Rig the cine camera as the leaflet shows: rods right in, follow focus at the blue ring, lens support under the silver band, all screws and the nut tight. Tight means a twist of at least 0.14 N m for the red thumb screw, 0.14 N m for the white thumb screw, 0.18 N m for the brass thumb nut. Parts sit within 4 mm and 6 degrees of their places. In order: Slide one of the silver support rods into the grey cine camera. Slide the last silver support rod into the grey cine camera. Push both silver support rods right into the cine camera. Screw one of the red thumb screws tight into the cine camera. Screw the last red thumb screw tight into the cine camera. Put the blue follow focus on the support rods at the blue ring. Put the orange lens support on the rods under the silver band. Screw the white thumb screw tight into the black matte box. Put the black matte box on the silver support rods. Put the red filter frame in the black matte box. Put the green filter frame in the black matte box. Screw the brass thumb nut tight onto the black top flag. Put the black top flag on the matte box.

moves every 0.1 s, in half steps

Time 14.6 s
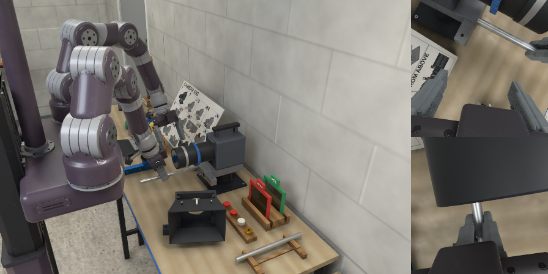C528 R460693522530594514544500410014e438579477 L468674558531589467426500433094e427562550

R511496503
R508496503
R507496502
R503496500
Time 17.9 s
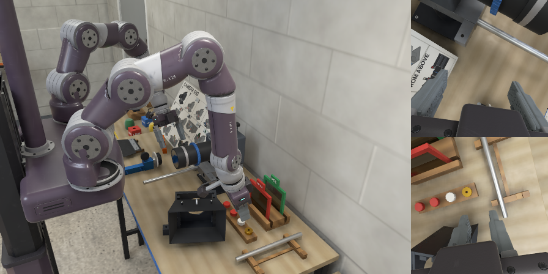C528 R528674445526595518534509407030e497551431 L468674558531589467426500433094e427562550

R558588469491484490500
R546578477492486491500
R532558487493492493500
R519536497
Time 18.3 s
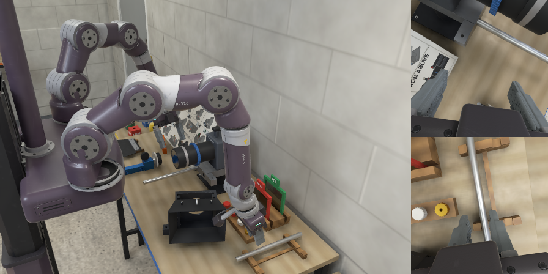C528 R538691440529594516544502410030e504568429 L468674557531589467426501433094e427562550

R508516500
R503504500
hold
hold
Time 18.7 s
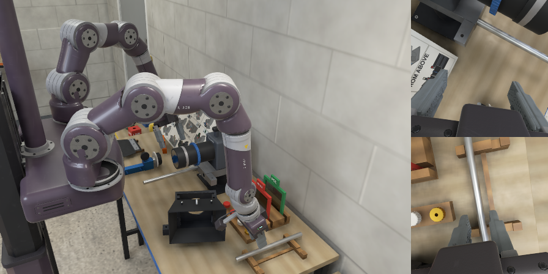C528 R539693440530594515544501410030e505571429 L468674557531589467426501433094e427562550

R504516502
R511536506
R515550508
R517552506
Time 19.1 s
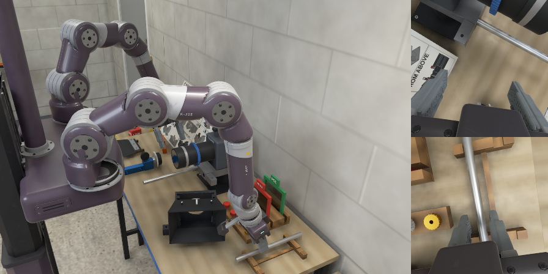C528 R541700441530594515544501410030e507578430 L468674557531589467426501433094e427562550

R511538503
R506522503
hold
R499500499
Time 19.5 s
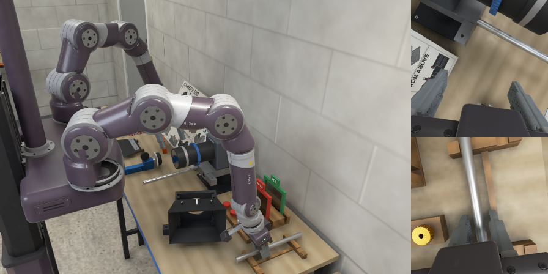C528 R543706442530594515544501410030e508584431 L468674557531589467426501433094e427562550

hold
hold
R499500499500502500476
hold
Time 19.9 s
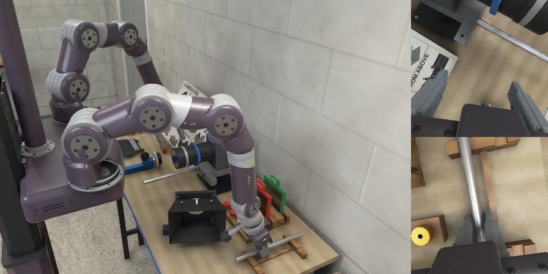C528 R543706442530594515543501410014e508584431 L468674557531589467426500433094e427562550

R497498500500500500500
hold
hold
hold
R499480499
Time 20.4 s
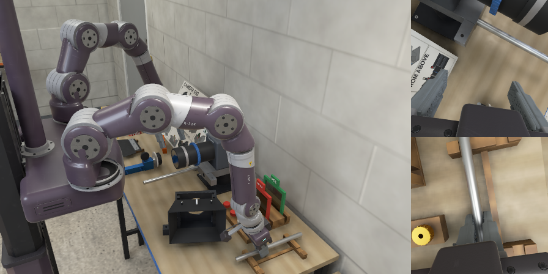C528 R543706442530594515543501410014e508584431 L468674557531589467426500433094e427562550

R499458499
R498436504501502499500
R494418511503506500500
R489398521504512502500
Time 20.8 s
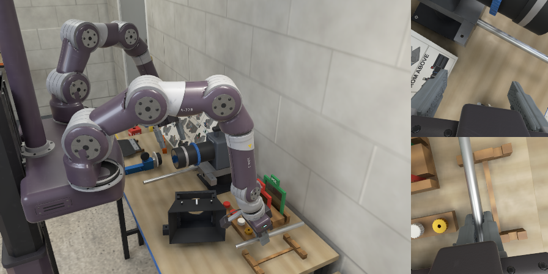C528 R543692443530594515540502408014e506573431 L468674557531589467426500433094e427562550

R483384529506516503500
R469382537506514503500
R453390543506512500500
R428414552506510500500
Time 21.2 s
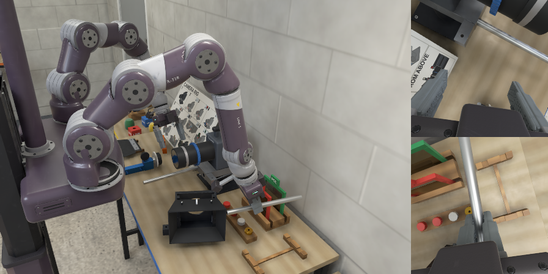C528 R536668451531594515530505405014e496550436 L468674557531589467426500433094e427562550

R404440561
R390464563
R384478563500498500500
R382484564500494500500
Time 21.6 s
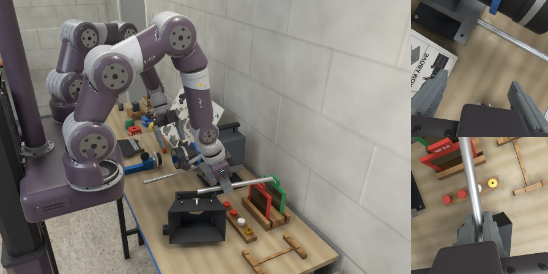C528 R513661464531594514529505404014e480540445 L468674558531589467426500433094e427562550

R382484564499492501500
R384488563499488501500
R387498563499486499500
R394526559499488499500
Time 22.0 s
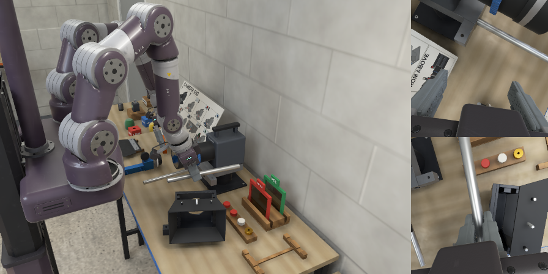C528 R489660477531594514536502407014e465537458 L468674558531589467426500433094e427562550

R403556554499490501500
R413580547500492500500e459576594
R420588546500494500500
R424586553500494500500
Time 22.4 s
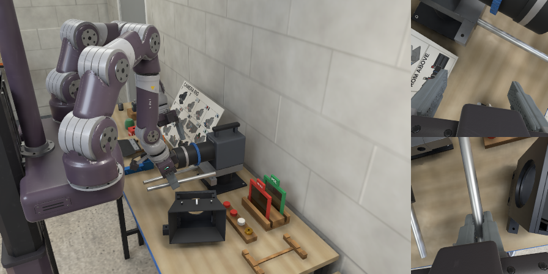C528 R473676486531594513540499408014e455552478 L468674558531589467426500433094e427562551

R429578562500494500500
R440564565503494500500
R458548563503494500500
R482528554
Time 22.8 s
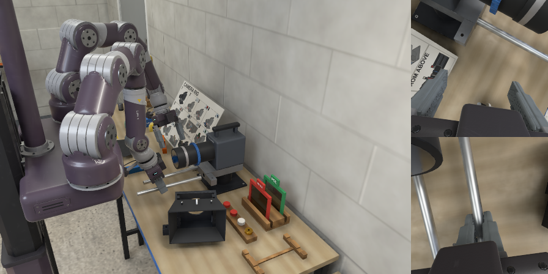C528 R461691501531594513543499410014e443566490 L468674558531589467426501433094e427562550

R498512540
R503502521
hold
hold
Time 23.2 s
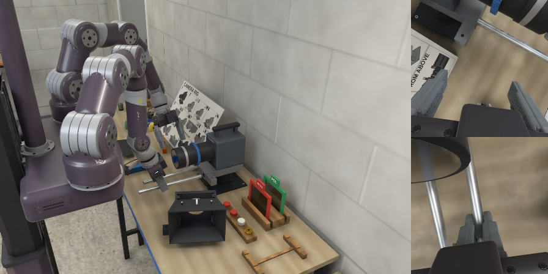C528 R462693505530594514544499410014e443569492 L468674558531589467426500433094e427562550

R499496499
hold
R506496500500500497500
R511496501
